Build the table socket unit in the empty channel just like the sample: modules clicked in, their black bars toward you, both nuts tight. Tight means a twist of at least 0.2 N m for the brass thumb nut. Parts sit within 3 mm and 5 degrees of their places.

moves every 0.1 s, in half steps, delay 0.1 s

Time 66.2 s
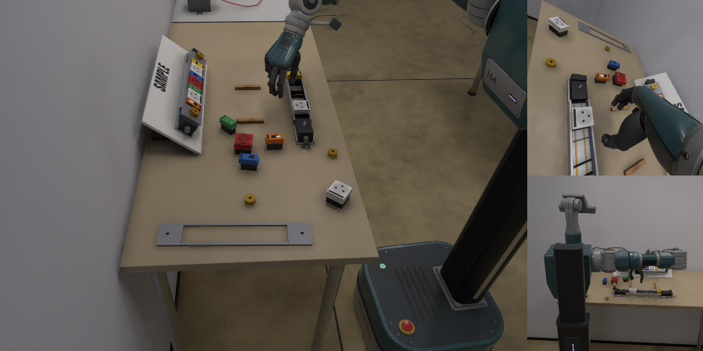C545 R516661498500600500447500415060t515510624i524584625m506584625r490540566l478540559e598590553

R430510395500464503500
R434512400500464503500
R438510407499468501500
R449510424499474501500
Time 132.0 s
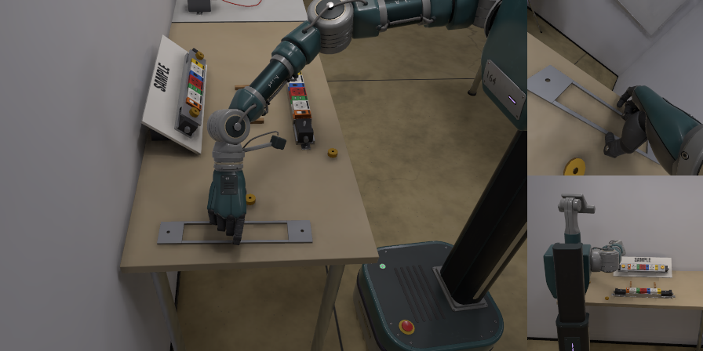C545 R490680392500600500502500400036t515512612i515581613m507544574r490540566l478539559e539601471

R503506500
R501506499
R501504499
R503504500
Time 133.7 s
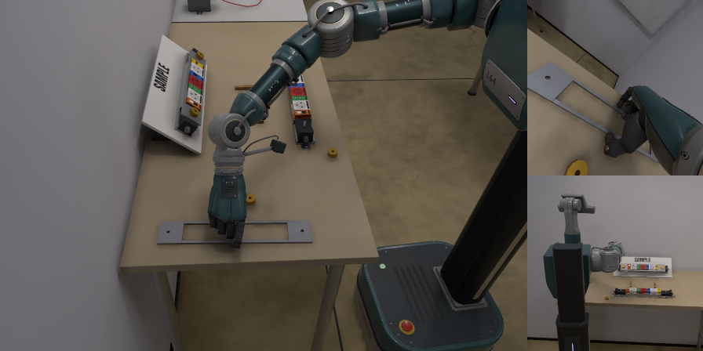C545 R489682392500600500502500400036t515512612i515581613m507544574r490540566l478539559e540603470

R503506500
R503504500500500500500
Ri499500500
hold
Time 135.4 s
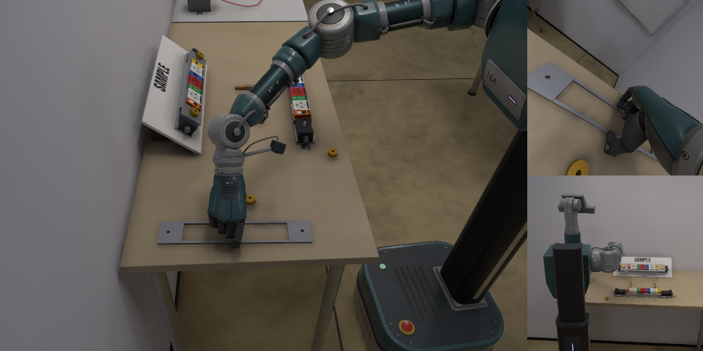C545 R490683392500600500502500400033t515514612i515580612m507544571r490540563l479540556e540603470

hold
R503500500
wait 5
R501498499
hold
Rt500503499i500496499
Rt500504499i500495499m500500499r500501499
Rt501505499i501494499l500500499
Rt500506499m500500498r500501499
R504500499t500507499i501493499r500500499
Rt500508498i501492498r500500499l500500499
Rt500509498m500500499r500500498
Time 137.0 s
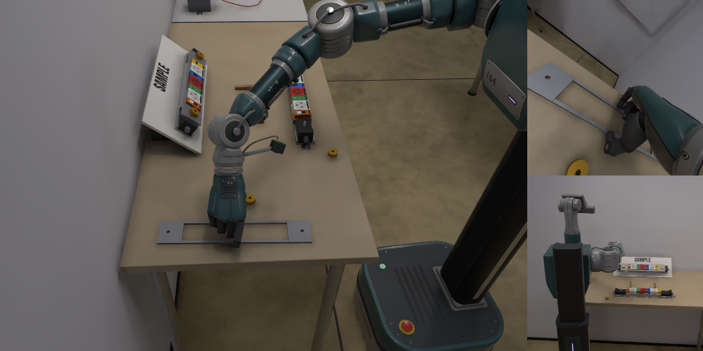C545 R490683393500600500502500400033t515514611i515579612m507544569r490541561l478540556e540603470

Ri501491498l500501499
Rt501510498i502490497m500500498
R503498500
R503496500t501512498i502488497r500501499l501500499
R501496499
R501494499t500514497i501487496m500500499r499501499l500500499
R503494497
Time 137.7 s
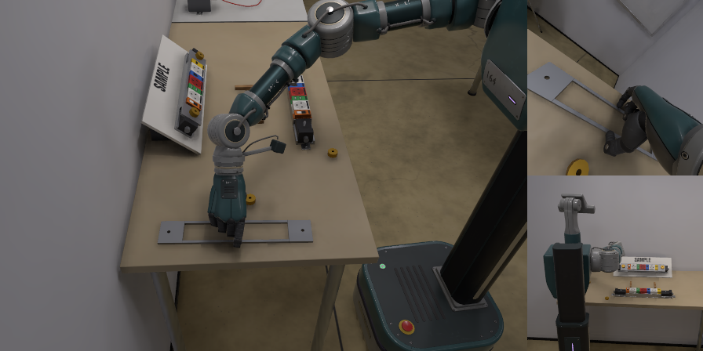C545 R490682393500600500502500400032t516514611i516579612m507544566r490542559l479541554e540603470

R501490499t501515497i502485496m500501498r500500499l500501499
R503484500
R503476500t501517496i502484495r500501498l500501499
R503468500
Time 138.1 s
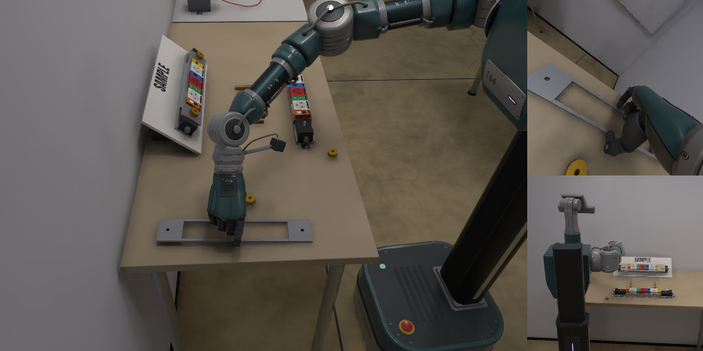C545 R490681392500600500502500400033t515514611i516579612m507545565r490542558l478541553e540602470

R504464499t501518496i502482495m500500499l500500499
R503466497
R503470497
R501476499
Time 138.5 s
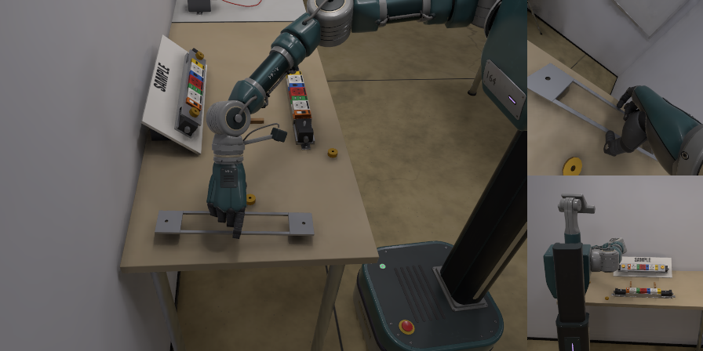C545 R490674392500600500502500400033t515514611i515579612m507545564r490543557l478542552e539597472

R501482499
hold
hold
hold
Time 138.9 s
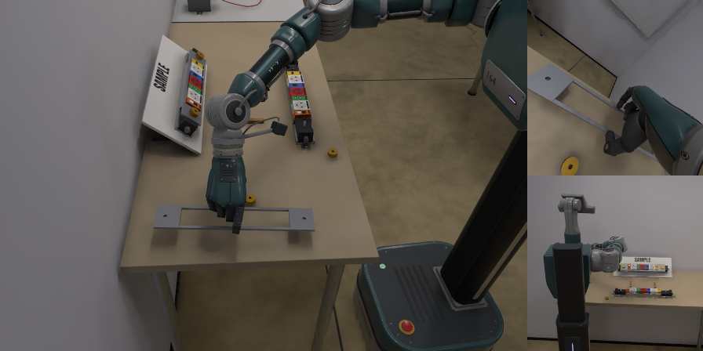C545 R490671392500600500502500400033t515514611i515579612m507545563r490543557l478542552e539595473

hold
hold
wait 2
R503488503500498500500
R504480510500496500500
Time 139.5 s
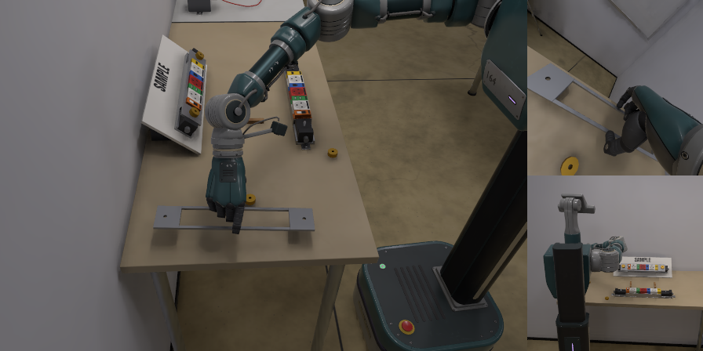C545 R490671392500600500502500400033t515514611i515579612m507545563r490543557l478542552e539595473

R508478523500492500500
R512484533500486500500
R517488550500480500500
R524490566500476500500
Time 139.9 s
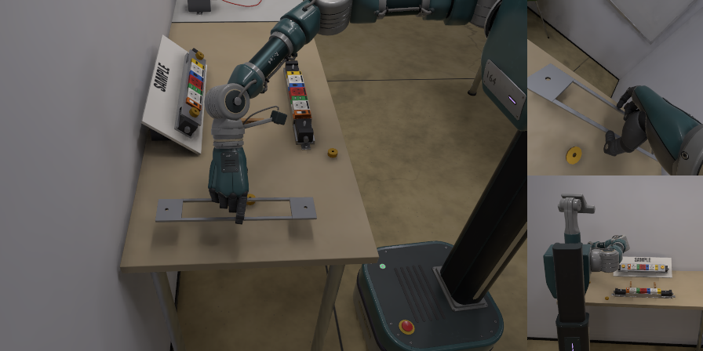C545 R491667397500600500508500400033t516514611i515579612m507545563r490543557l478542552e539593478

R528492578500470500500
R531494584501466499500
R532498586501466499500
R532498586501466499500
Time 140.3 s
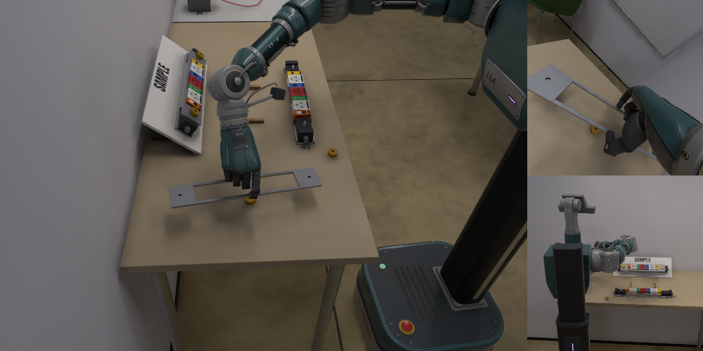C545 R496666413500600500529500404033t516514611i515579612m507545563r490543557l478542552e540592490

R532498588501466499500
R531496590501466499500
R531496590501466499500
R532496588501466499500
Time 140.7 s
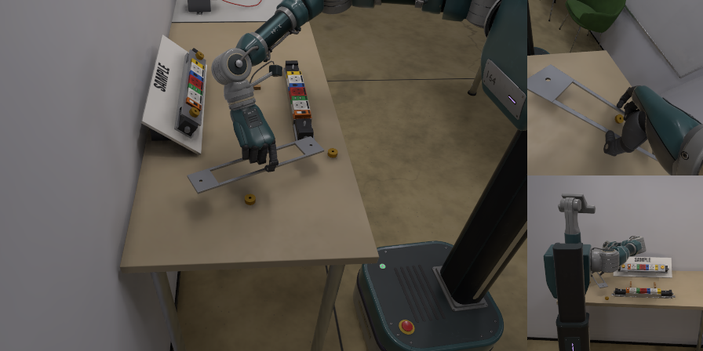C545 R503665433500600500552500415033t516514611i515579612m507545563r490543557l478542552e544592503

R532498588501466499500
R528500590501466499500
R528500590503466497500
R528502590504466499500
